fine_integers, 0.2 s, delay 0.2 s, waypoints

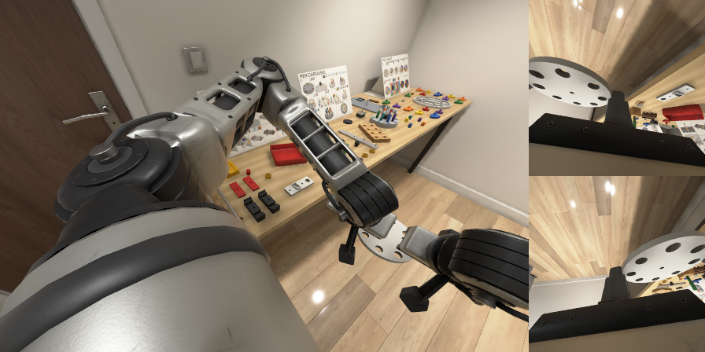R 447 35 904, 54 14 -83, -26 96 0, 0. L 407 169 904, 53 16 -83, -28 96 1, 0. Base. Head 58 42. Camera 84 71 1272, 39 63 -67, 85 -53 0
44679,3502,90426,-3400,25276,997,0,40706,16892,90408,-3585,25279,1196,0,0,0,0,10137,7321

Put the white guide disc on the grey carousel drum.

44513,3715,90465,-3312,25316,1048,45,40823,16699,90463,-3399,25281,1057,42,2706,-6,-86,10004,7341
